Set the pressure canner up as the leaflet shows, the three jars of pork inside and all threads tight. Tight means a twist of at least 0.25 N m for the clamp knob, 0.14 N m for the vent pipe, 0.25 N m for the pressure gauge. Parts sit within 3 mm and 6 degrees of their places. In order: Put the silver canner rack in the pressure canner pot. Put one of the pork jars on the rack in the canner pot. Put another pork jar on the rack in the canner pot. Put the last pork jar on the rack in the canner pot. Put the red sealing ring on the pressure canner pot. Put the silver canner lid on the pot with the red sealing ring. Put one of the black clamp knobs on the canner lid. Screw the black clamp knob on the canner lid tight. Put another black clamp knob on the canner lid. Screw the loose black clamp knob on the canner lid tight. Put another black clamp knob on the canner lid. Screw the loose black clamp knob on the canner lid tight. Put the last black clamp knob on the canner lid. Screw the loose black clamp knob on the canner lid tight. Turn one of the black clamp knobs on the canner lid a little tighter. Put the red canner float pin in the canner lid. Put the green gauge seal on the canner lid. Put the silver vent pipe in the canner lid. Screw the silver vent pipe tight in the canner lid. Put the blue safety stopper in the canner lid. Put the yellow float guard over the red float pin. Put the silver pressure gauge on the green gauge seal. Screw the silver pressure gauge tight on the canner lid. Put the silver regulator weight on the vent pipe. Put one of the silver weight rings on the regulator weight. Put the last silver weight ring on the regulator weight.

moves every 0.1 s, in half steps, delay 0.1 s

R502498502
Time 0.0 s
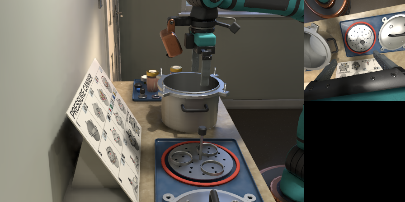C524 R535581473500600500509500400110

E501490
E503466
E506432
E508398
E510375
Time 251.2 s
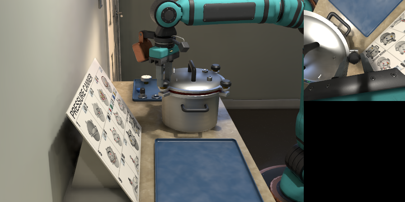C524 R511601512500600500427500432036

R503498500500658500500
R503496499500658500500
R502496501500646500500
R502496500500624500500
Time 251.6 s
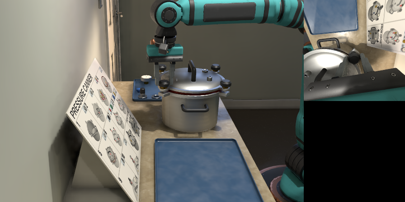C524 R511601512500600500400500506036

R502496500500604500500
R502496500500590500500
R502496499500584500500
R502496499500582500500
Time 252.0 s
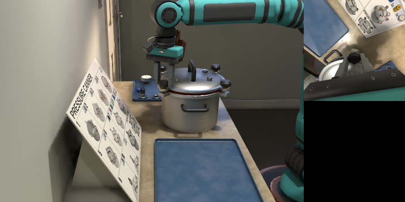C524 R511601512500600500416500554036

R502496499500570500500
R503496500500548500500
hold
hold
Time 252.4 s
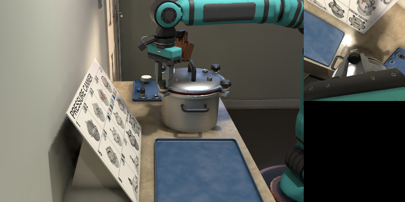C524 R511601512500600500434500575036

hold
hold
hold
R503496500500504500514
R503496500500504500511
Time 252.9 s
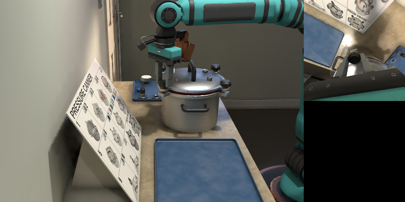C524 R511601512500600500436500576042

hold
hold
hold
R502498501
hold
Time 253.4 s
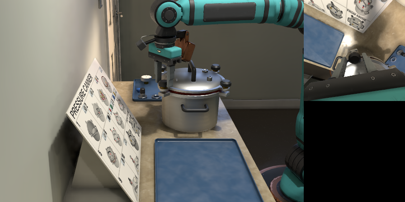C524 R511601512500600501437500577047

hold
R502476501
R503454503500498500500
R502432504499490502500
R502422510499478502500
R502424523500466500500
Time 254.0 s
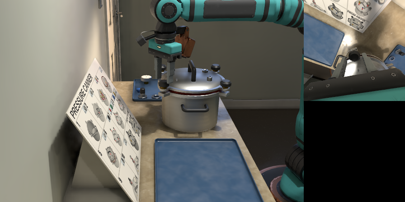C524 R511595512500600500435500576047

R503434540500456500500
R501448557500450500500
R499460566500446500500
R499472572500446500500
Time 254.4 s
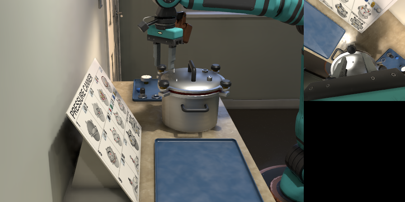C524 R511585518500600500420500560047

R500480573500446500500
R501488576500446500500
R503492577500446500500
R501494580502444499500
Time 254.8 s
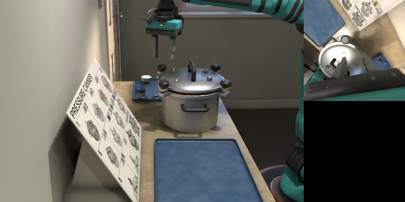C524 R511582529500600500406500535047

R502496580503446501500
R500500579502446501500
R500502577500446502500
R501510578500446500500
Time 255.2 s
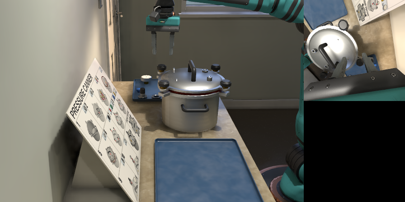C524 R511582541500600500400500508047

R501518576500446500500
R504530568502446500500
R504542557502446500500
R503550539502454500500
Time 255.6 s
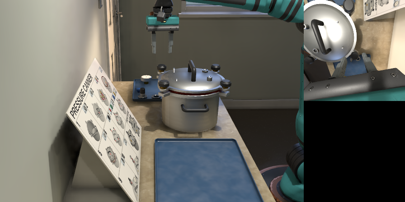C524 R511585552500600500402500479047

R502552523500466500500
R501538511500480500500
R503522503
hold
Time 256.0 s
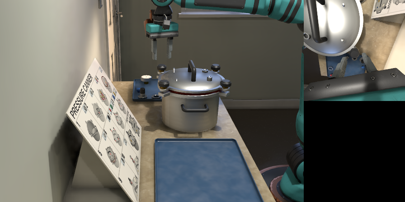C524 R511593556500600500407500462047

hold
hold
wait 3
R502498496
hold
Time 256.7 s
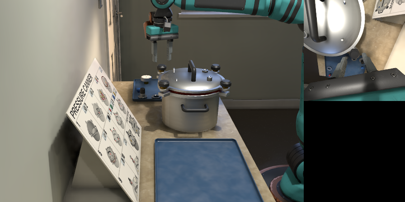C524 R511594556500600500408500461047

hold
hold
hold
R502514501500502500500
R500528500500504500500
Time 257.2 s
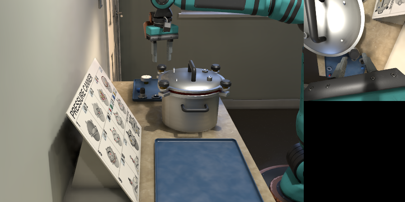C524 R511594555500600500408500461047

R500540500
R500538500
R503528499
hold
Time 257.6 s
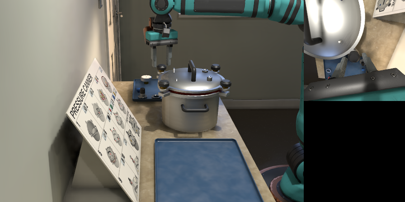C524 R510600555500600500407500463047

hold
hold
hold
R502498501500502500460
R502498501500502500460
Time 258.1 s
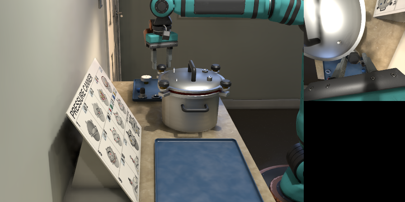C524 R511601555500600500407500463047

R502498501500500500460
R502498501499500502490
R502498501499512502490
R500498500499534502490
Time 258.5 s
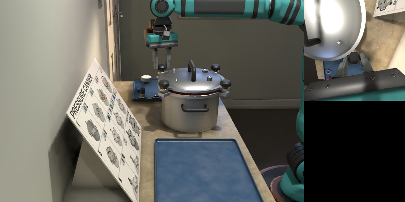C524 R511601555500600500407500464036

R500498500502556501500
R503498499502570501500
R502498501500576500500
R502498500500578502500
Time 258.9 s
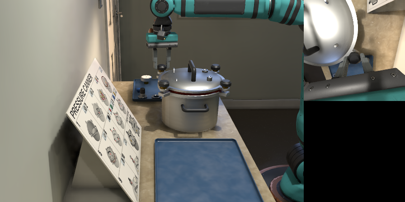C524 R511601555500600500400500494036

R502498500500566502500
R502498500500546502500
hold
hold
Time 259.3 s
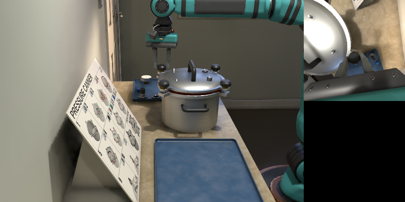C524 R511601556500600500402500520036

hold
hold
hold
R502498500500504500515
R502498500500504500511
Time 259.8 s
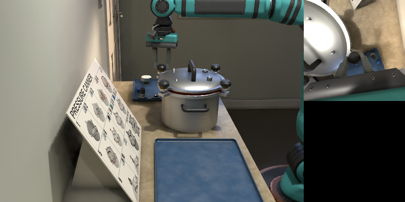C524 R511601556500600500402500522037

hold
hold
hold
hold
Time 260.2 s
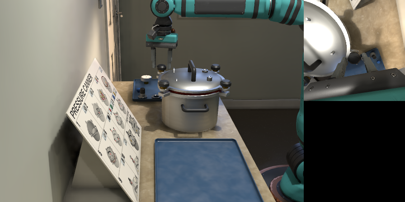C524 R511601556500600500403500523047

R502476500
R502454501
R506428509500492500500
R512418518500482500477
R526432541500470500500
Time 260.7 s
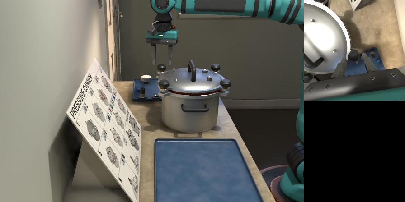C524 R511594556500600500402500522047

R538456566500462500500
R547488587500456500500
R554512600500452500500
R556530607502448500500
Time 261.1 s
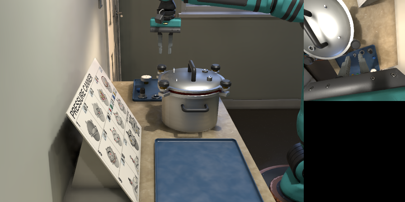C524 R516588565500600500400500503024

R560540610502448500500
R562542609502448500500
R561544608502448500500
R559544609502446500500
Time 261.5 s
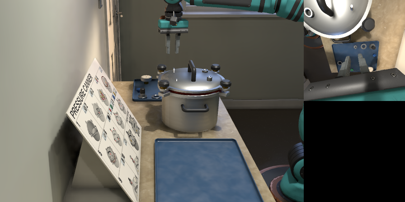C524 R524594582500600500403500476024

R559546608502446501500
R561548609502446501500
R561548610500448500500
R560550609500448500500
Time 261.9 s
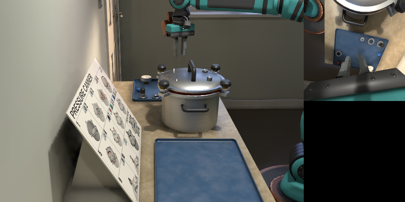C524 R533601598499600500413499450024

R558550607501448498500
R557556602503448500500
R555562600503446500500
R553570595503446500500
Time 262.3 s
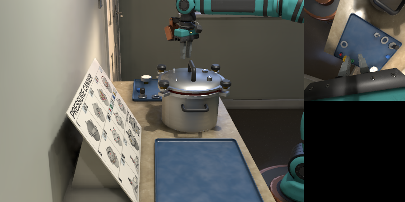C524 R541609614500600499430499429024

R553578590501446501500
R545590576501448502500
R536598560500450500500
R524590537502460499500
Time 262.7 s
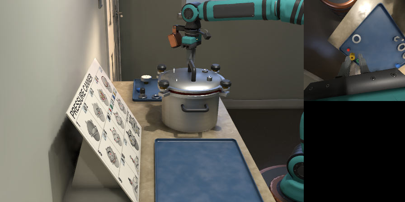C524 R548622627499600499452499412024

R513574518502472499500
R509546505
hold
hold
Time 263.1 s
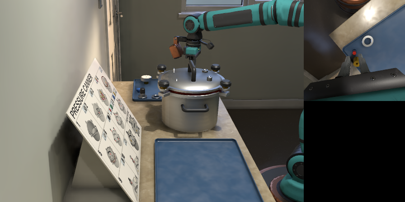C524 R550633631500600500466500406024

R502500499
hold
hold
R501512497
R501528496
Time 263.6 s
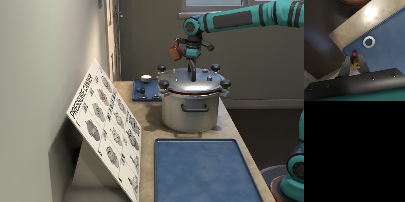C524 R550634631500600500466500406024

R501538497
R501540497
R502528499
hold
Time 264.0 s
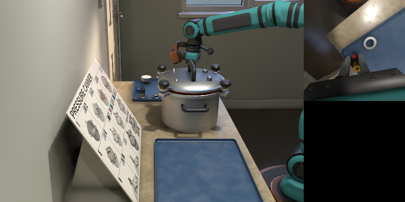C524 R550639631500600500466500406024

hold
hold
R502498499500498500476
hold
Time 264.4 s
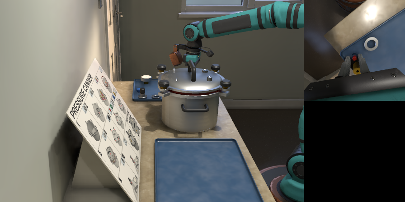C524 R550641631500600500466500406023

hold
hold
R501494497
R503476497
R503454497
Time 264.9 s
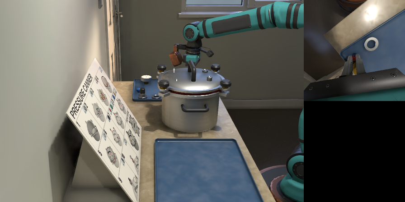C524 R550641631500600500467500406011

R503428497
R503412497
R503410497
R503422497
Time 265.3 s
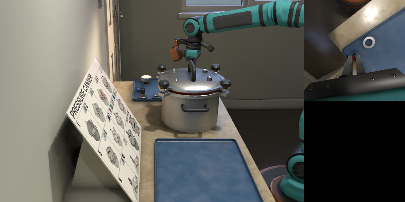C524 R550631631500600500467500406011

R503446497
hold
hold
hold
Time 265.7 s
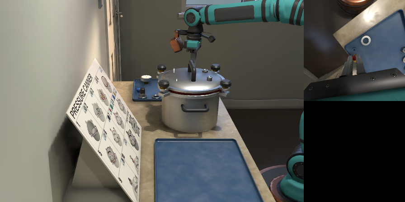C524 R551623631500600500467500406011

R502496499
hold
R502494495
R502486476
R503474448
R502460415
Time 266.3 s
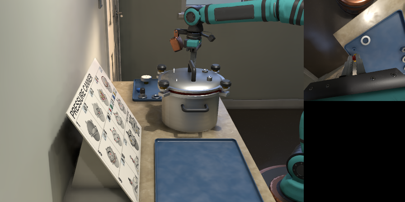C524 R550622629500600500467500406011

R503446389
R504438372
R505434363
R508434358
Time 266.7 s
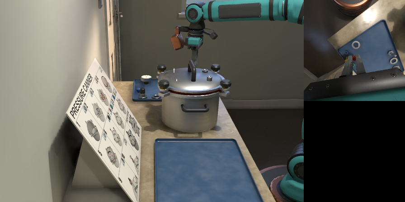C524 R551615614500600501467501406011

R509436355
R508436353
R507436351
R504434353
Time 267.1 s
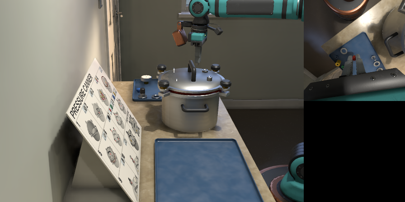C524 R551606593500600501467501406011

R501434356
R499432356
R499434356498502501500
R500434354
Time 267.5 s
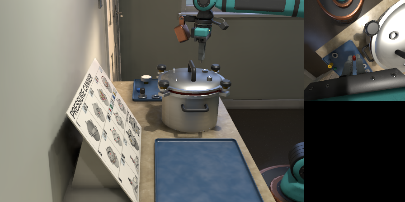C524 R551596571500600501467501406011

R501436351
R502438351498500501500
R503444353
R504454352
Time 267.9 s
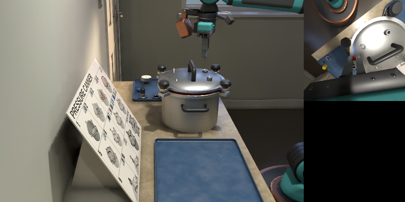C524 R551587549500600501466501406011

R506472356
R506504375
R505536401
R503556437
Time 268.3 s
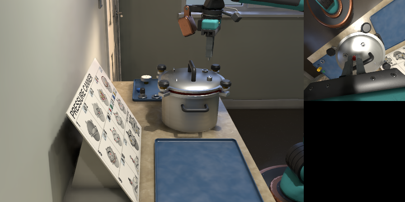C524 R551583529499600501467501406011

R501560466
R499544485
R501524496
hold
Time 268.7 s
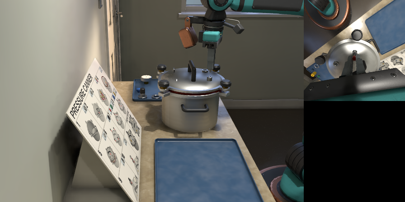C524 R551592523500600500467500406011

hold
hold
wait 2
R503506501
R504514501
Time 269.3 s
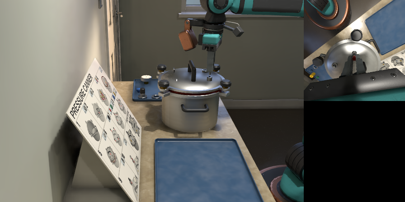C524 R551592523500600500467500406011

R503520501
R503522501
R500520500
R501520502
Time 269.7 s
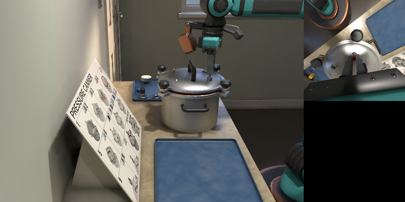C524 R551596523500600500467500406011

hold
R503506501
hold
hold
R502500499500500500514
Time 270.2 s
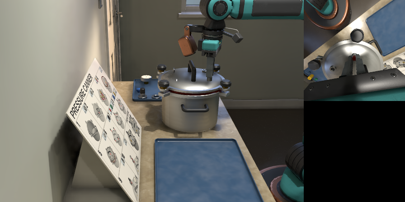C524 R551597523499600500467500406011

R502500499500500500511
hold
hold
R503498501
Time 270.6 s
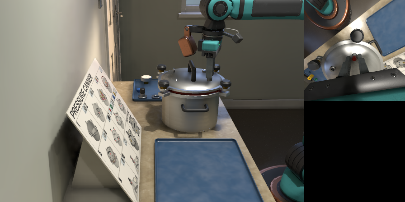C524 R551598523500600500467500406022

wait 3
R502476499
R502450499500498500500
R501422508500490500500
R499408522500478500504
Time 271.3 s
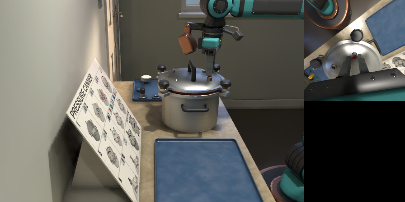C524 R551593523500600500468500405022

R493416553500466500500
R485436584500458500500
R479466615500452500500
R476490630502448500500
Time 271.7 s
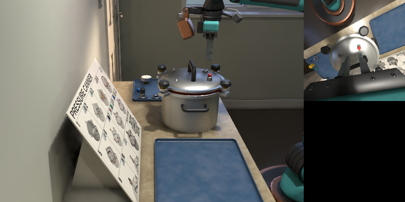C524 R549582533500600500486500401026

R475512637502446498500
R478524638502446494500
R478532638502448490500
R481534637503448486500
